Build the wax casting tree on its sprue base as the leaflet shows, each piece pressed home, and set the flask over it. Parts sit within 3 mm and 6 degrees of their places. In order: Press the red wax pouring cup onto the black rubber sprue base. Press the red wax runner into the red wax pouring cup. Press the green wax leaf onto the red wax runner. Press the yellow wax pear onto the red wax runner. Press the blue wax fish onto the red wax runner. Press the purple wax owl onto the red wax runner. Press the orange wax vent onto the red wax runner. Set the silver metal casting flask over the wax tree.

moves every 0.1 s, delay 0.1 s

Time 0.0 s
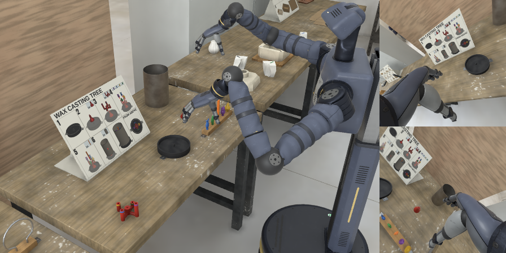C533 R525688704500600500403500524096t515488623i521606624m504606625r487607622l472604602e601682742 L513704581500600500597500476096t515512623i521394624m504394625r487393622l472396602e567711527

hold
B500500504
B500500513
B500500525
L500500498 B500500538
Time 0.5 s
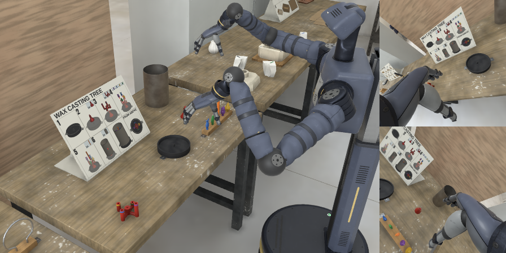C533 R522688699500600500402500520096t515488623i521606624m504606625r487607622l472604602e597682739 L514704576500600500598500480096t515512623i521394624m504394625r487393622l472396602e571711523

R499499497 B500500549
L501500498 B500500558
L501500498 B500500565
R501500499 B500500571
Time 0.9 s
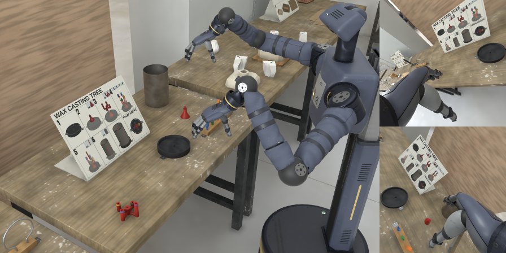C533 R510688673500600500400500503096t515488623i521606624m504606625r487607622l472604602e577682726 L525704551500600500600500497096t515512623i521394624m504394625r487393622l472396602e590711509

B500500574
B500500575
B500500574
B500500571
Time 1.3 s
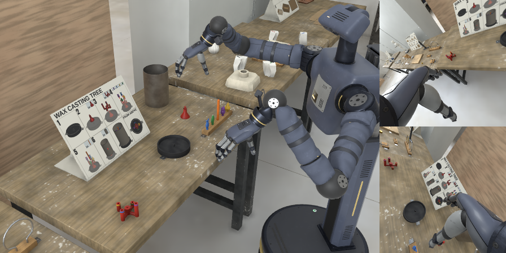C533 R503688637500600500402500480096t515488623i521606624m504606625r487607622l472604602e556682704 L545704521500600500598500520096t515512623i521394624m504394625r487393622l472396602e618711495

B500500565
B500500557
B500500548
R499500502 B500500538
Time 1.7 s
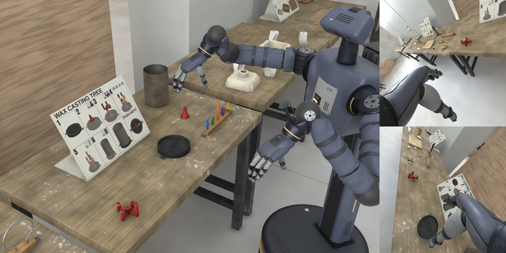C533 R503688608500600500407500463096t515488623i521606624m504606625r487607622l472604602e543682684 L565704502500600500593500537096t515512623i521394624m504394625r487393622l472396602e641711490

B500500527
R500500502 L499500502 B500500514
R500500503 L498500502 B504500504
B516500499
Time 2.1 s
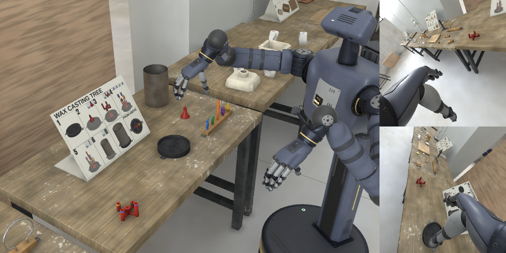C533 R504687600500600500409500458096t515488623i521606624m504606625r487607622l472604602e539682678 L571704497500600500591500542096t515512623i521394624m504394625r487393622l472396602e648711489

R498501500 B531500499
B543500499
B550500499
B550500499
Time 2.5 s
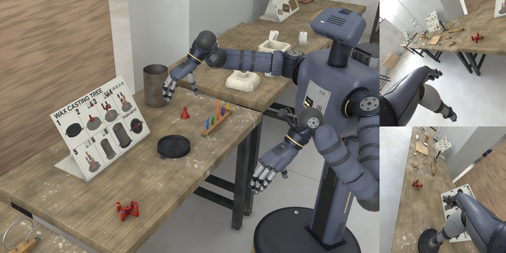C533 R488688593500600500409500458096t515488623i521606624m504606625r487607622l472604602e524682671 L554704490500600500591500542096t515512623i521394624m504394625r487393622l472396602e631711481

B544500499
B532500499
B516500499
B504500496
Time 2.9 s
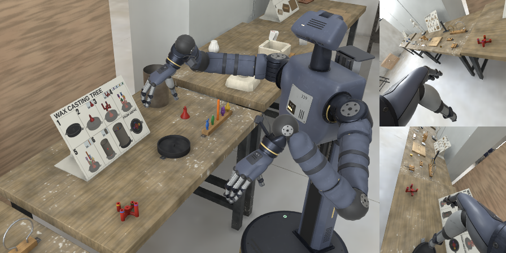C533 R473688587501600500409501458096t515488623i521606624m504606625r487607622l472604602e511682665 L540705484501600500591499541096t515512623i521394624m504394625r487393622l472396602e618711476

B499500487
B499500473
R498501502 L498500502 B500500461
B500500450
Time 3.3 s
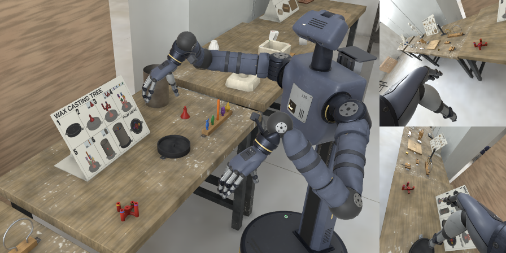C533 R474687599500600500406500465096t515488623i521606624m504606625r487607622l472604602e516682674 L533704492500600500594500535096t515512623i521394624m504394625r487393622l472396602e608711477

R498501502 L498500502 B500500442
B500500434
R502498502 L501499501 B500500429
B500500426
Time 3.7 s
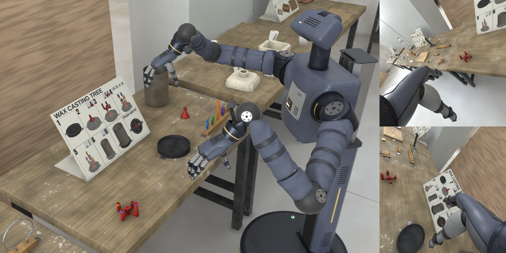C533 R475687631500600500401500484096t515488623i521606624m504606625r487607622l472604602e531682696 L511704514500600500599500516096t515512623i521394624m504394625r487393622l472396602e582711484

B500500425
B500500426
L501499500 B500500430
B500500435
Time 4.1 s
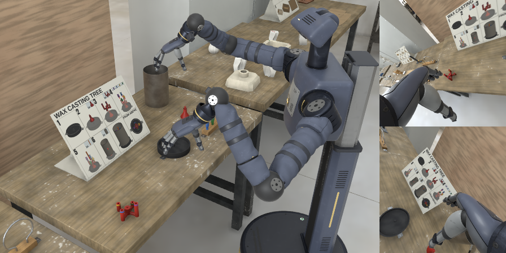C533 R484688667500600500400500507096t515488623i521606624m504606625r487607622l472604602e553682717 L492704544500600500600500493096t515512623i521394624m504394625r487393622l472396602e556711499

R501500499 B500500442
B500500452
R500500499 B500500463
L501500498 B500500474
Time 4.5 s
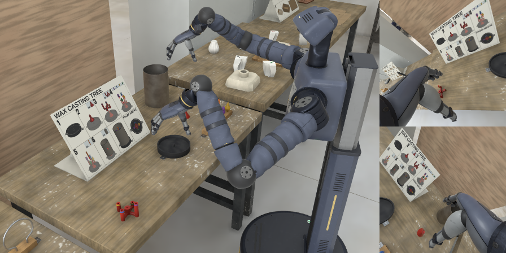C533 R494688689500600500402500522096t515488623i521606624m504606625r487607622l472604602e570682727 L484704566500600500598500478096t515512623i521394624m504394625r487393622l472396602e540711512

R499499498 B500500486
R499499497 L500500497
hold
R500500499 L500500499
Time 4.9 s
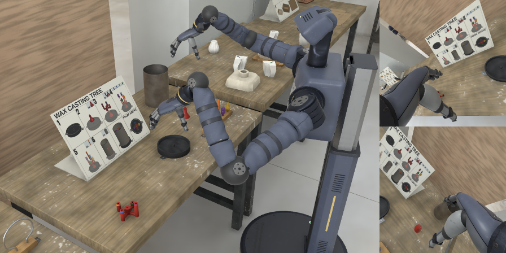C533 R496687691500600500403500525096t515488623i521606624m504606625r487607622l472604602e573682729 L483704569500600500597500475096t515512623i521394624m504394625r487393622l472396602e537711514

hold
hold
hold
hold
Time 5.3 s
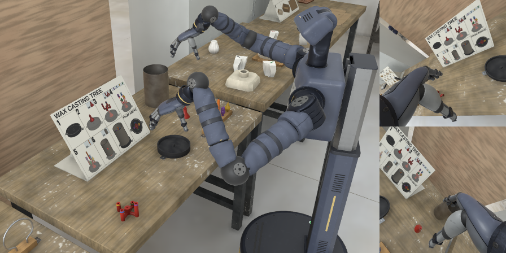C533 R496688691500600500403500525096t515488623i521606624m504606625r487607622l472604602e573682729 L483704569500600500597500475096t515512623i521394624m504394625r487393622l472396602e537711514

hold
Rr500499500
Ri501500500m501500500r500480501l501492504
Ri502500500m502500500r501448487l503463506
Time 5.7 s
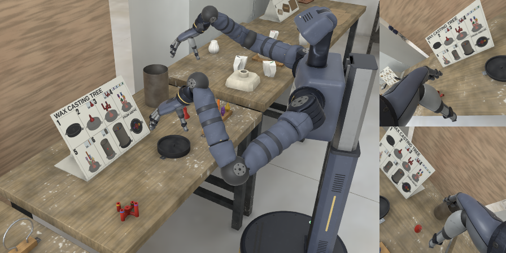C533 R496688691500600500403500525096t515488623i521606624m504606625r487602622l472603603e573682729 L483704569500600500597500475096t515512623i521394624m504394625r487393622l472396602e538711514

Rr502437457l507439486
Ri502500500r502458447l506446460
Rr502486460l505473455
Rr501499487l501496473
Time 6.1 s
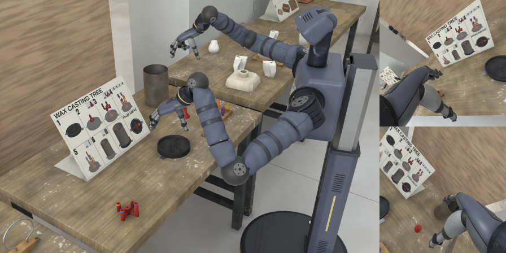C533 R496688691500600500403500525096t515488623i524605624m506606625r490540571l479538572e573682729 L483704569500600500597500475096t515512623i521394624m504394625r487393622l472396602e538711514

Rr500500498l500500491
R500503500t500504501i500496501m500496500r500500497l500500495
R500518502m500495500
R500535505t500508501i500493501m500495500
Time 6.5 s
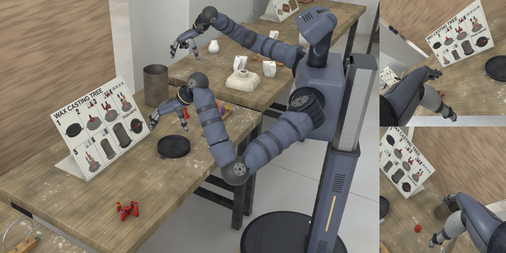C533 R496691691500600500403500525096t515491624i524602625m506603625r490540567l479539560e573684729 L483704569500600500597500475096t515512623i521394624m504394625r487393622l472396602e538711514

R500543507t500507500i500494500m500495500
R499544507t500506500i500492500m500491500
R499544507t500505500i500496500m500495500
R499544506t500506500i500493500m501492500
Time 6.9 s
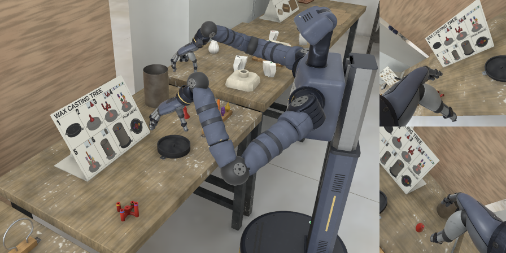C533 R496710694500600500403500524080t515499624i524594625m506595625r490540566l479539560e579694733 L483704569500600500597500475096t515512623i521394624m504394625r487393622l472396602e538711514

R500543507t500506500i500495500
R501543508500499500500t500509500i500492500m500492500
R501543508t500504500i500501500m500496500
R501543506t500511500i500496500m500495500r500500499l500501499e512521502
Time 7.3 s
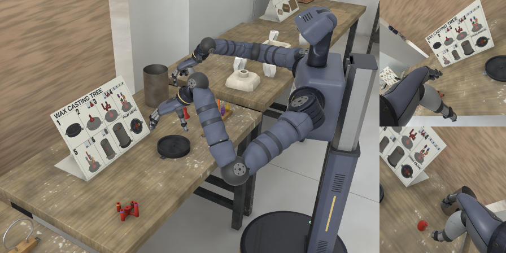C533 R496729698500600500403500524065t515507624i524587626m506587625r490540566l479539560e585702735 L483704569500600500597500475096t515512623i521394624m504394625r487393622l472396602e538711514

R501543506t500503500r499500500l500501500
R501540506t500510500i500489500m500489500r500500501
R501531504t500504500i500489500m500489500r500500501
R501521501i500495500m500495500
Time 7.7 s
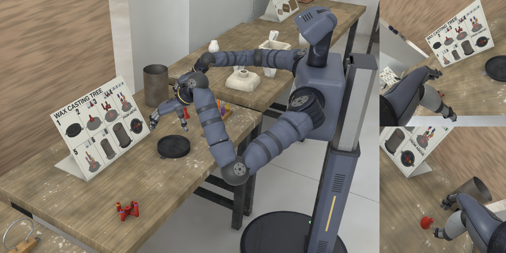C533 R496746700500600500403500524047t515516624i524578626m506578625r490540566l478540560e589709736 L483704569500600500597500475096t515512623i521394624m504394625r487393622l472396602e538711514

R500517500t500503500i500496500m500497500
R500515500
R500509500t500513498i499491499m500492498r500500498l501500499
Rt500502500i500499500m500499500r500500499l501499500
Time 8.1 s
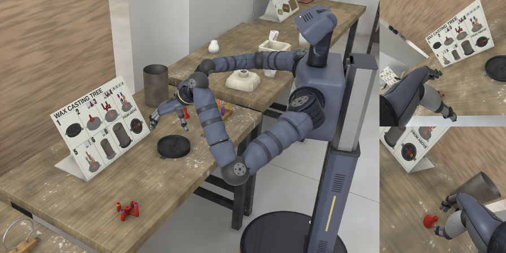C533 R496753700500600500403500524038t515520624i524573625m506574625r490540566l479540559e590712735 L483704569500600500597500475096t515512623i521394624m504394625r487393622l472396602e538711514

hold
Rr500500501
R500501500t500499500i500501500m500500501
R500506501i500499500m500499500
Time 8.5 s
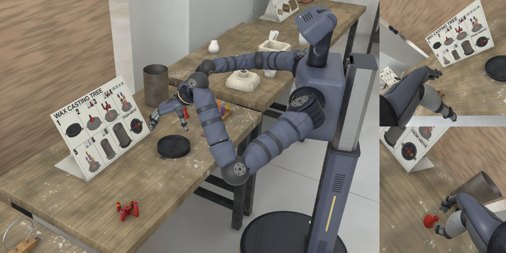C533 R496753700500600500403500524039t515520624i524574626m507574626r490540566l479539560e590712735 L483704569500600500597500475096t515512623i521394624m504394625r487393622l472396602e538711514

R500511501
R500514500t500505500i500497500m500497499r500500499
R499515500t500502500m500497500r500501500
R500514500t500507499i500496499m500496499r500500499l500501499
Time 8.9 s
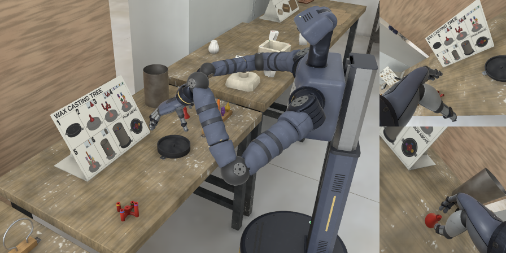C533 R496759700500600500403500524033t515523624i524571626m506571625r490540566l479539560e590714735 L483704569500600500597500475096t515512623i521394624m504394625r487393622l472396602e538711514

R500513499t500499500i500499500m499500500r500500501l500501500
Rt500499500m500501500
R500502500m500501501l500500501
hold
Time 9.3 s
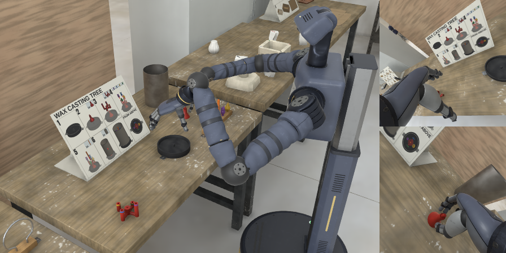C533 R496762700500600500403500524032t515523624i524570626m506571625r490540567l479539560e590715734 L483704569500600500597500475096t515512623i521394624m504394625r487393622l472396602e538711514

Rt500503500i500495500m500495500r500500499
Rm500494500
Rt500504501i500494500m500494500
Ri500494500m500495500
Rt500503500i500494500m500494500
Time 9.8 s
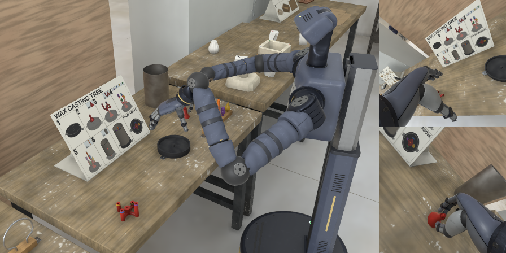C533 R496762700500600500403500524023t515527624i524565626m506565626r490540566l479539560e590715734 L483704569500600500597500475096t515512623i521394624m504394625r487393622l472396602e538711514

Rt500505500i500494500m500494500
Rt499506500i500494500m500494500
Ri500494500m500494500
Rt500501500i500499500m500494500
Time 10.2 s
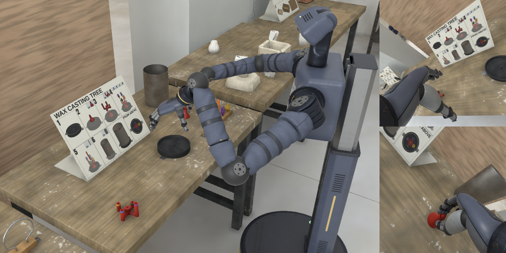C533 R496762700500600500403500524013t515531625i524558626m506558626r490540566l479539560e590715734 L483704569500600500597500475096t515512623i521394624m504394625r487393622l472396602e538711514

Rt501511496i499494497m500495497r500500499l500500499
Rt502523492i498490496m499492495r500500497l500500497
Rt502524491i498490496m499492494l501500497
Rt502521493r500500497
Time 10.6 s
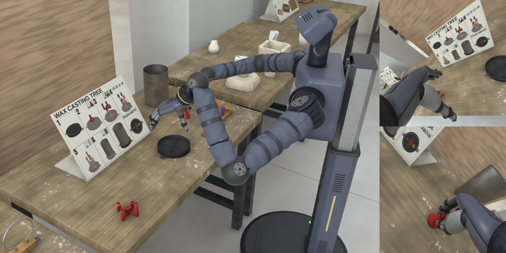C533 R496762700500600500403500524009t515532624i524557625m506557625r490540564l479539558e590715734 L483704569500600500597500475096t515512623i521394624m504394625r487393622l472396602e538711514

Ri497489496m500490495r500500497l501501498
Rt502521493l500500498
Rr500500497l500500498
Rt503522492i497488495r500500497l500500498
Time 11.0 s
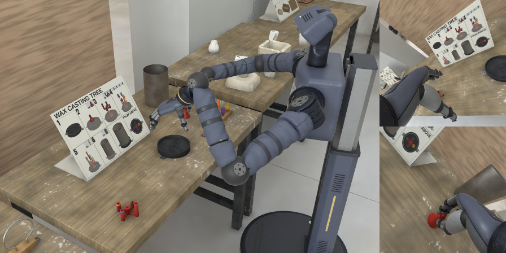C533 R496762700500600500403500524009t515533624i524557626m506557625r490540561l479540555e590715734 L483704569500600500597500475096t515512623i521394624m504394625r487393622l472396602e538711514

R500497500t503523492m499489495l500501498
R500491500t503523491i497487495r500501498l500501498
R501483501t503524491r500501498l500501498
R501476501m499488494l500501498
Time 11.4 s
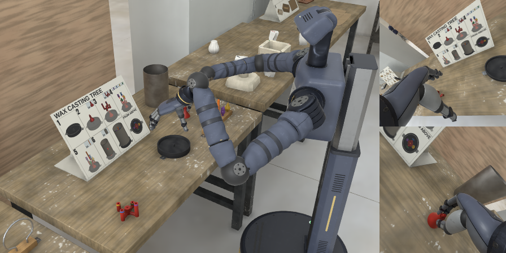C533 R496760700500600500403500524009t515533624i523557626m506557625r490540558l479541553e590714735 L483704569500600500597500475096t515512623i521394624m504394625r487393622l472396602e538711514

R500475494t503524490i498486494r499501499
R498478483t503525490
R495485473i497485494r499501499
R493493467t503525490r500502499
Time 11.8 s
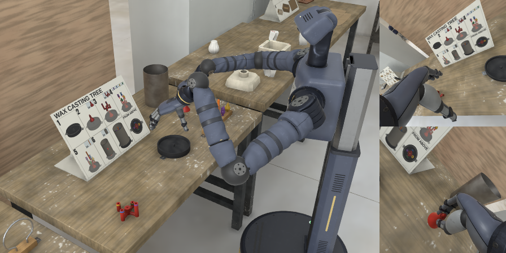C533 R495750696500600500403500524008t515534624i525557625m505556625r490541557l478542551e586711733 L483704569500600500597500475096t515512623i521394624m504394625r487393622l472396602e538711514

R493499463t503526489m500487493
R493500461e478508479
R493499461t503527489i497484494
R493500462
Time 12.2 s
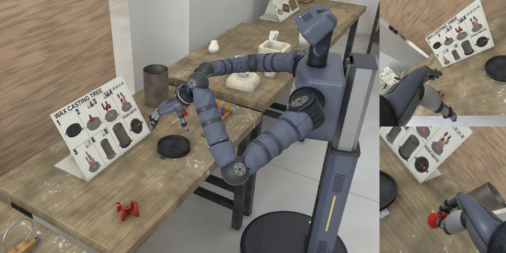C533 R492749679500600500403500524008t515534624i524557626m505556625r490543556l478542551e576713724 L483704569500600500597500475096t515512623i521394624m504394625r487393622l472396602e538711514

R492500463
R492501463
R492500464
R493500464
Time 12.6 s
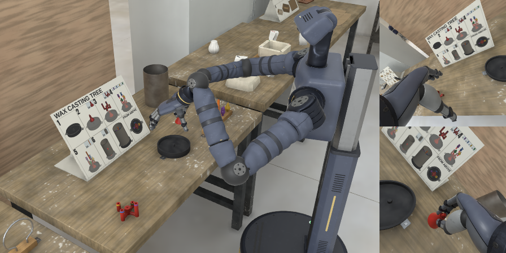C533 R489749662500600500403500524007t515534624i525556626m505556625r490543556l478542551e567714714 L483704569500600500597500475096t515512623i521394624m504394625r487393622l472396602e538711514

R494500463e483503473
R494499462
R494499462
R493498463e483485475
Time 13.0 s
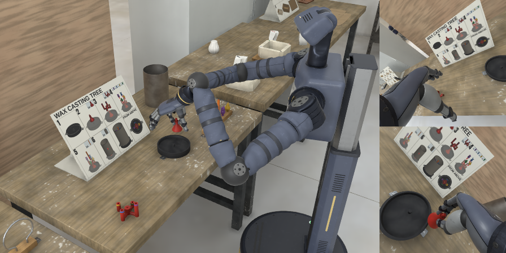C533 R486749644500600500403500524007t515534624i525556626m505556625r490543556l478542551e559714701 L483704569500600500597500475096t515512623i521394624m504394625r487393622l472396602e537711514

R493500466500500501500e483479479
R495504471
R497509480
R499512491
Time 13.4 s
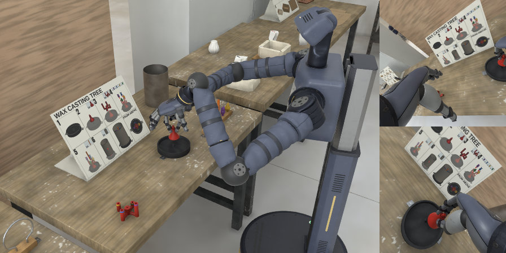C533 R483750632500600500403500524007t515534624i525556626m505556625r490543556l478542551e554709692 L483704569500600500597500475096t515512623i521394624m504394625r487393622l472396602e537711514

R501510499i495484493
R501505502
R500501501
hold
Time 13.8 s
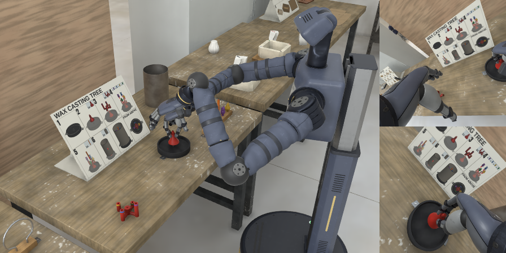C533 R483754631500600500403500524008t515534624i523557626m505556625r490543556l478542551e554711692 L483704569500600500597500475096t515512623i521394624m504394625r487393622l472396602e537711514

hold
R501501500500500501500e500496502
R501502500499500503500
R501503500499500504500e501495506
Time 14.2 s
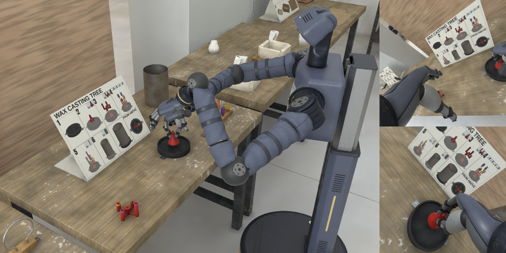C533 R483754631497600500403498524008t515534624i523557626m505556625r490543556l478542551e554710693 L483704569500600500597500475096t515512623i521394624m504394625r487393622l472396602e538711514

R502504500500500503500
R501501500500500502500
R501501500
R500502500
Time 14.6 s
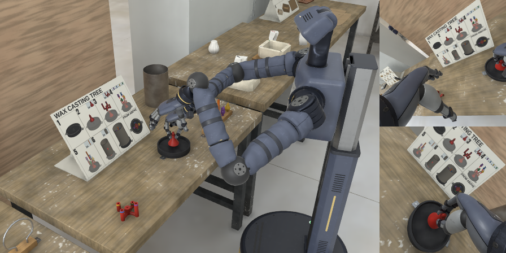C533 R483755631494600499403495524008t515534624i523557626m505556625r490543556l478542551e554709694 L483704569500600500597500475096t515512623i521394624m504394625r487393622l472396602e538711514

R500503501t502526489
R501504501
R501504501
R500504501
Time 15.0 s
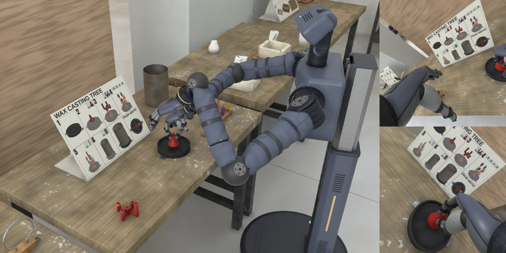C533 R484757631494600499403495524008t515534624i523557626m505556625r490543556l478542551e555710694 L483704569500600500597500475096t515512623i521394624m504394625r487393622l472396602e538711514

R500503501
R501503500
R501504500
R500504500
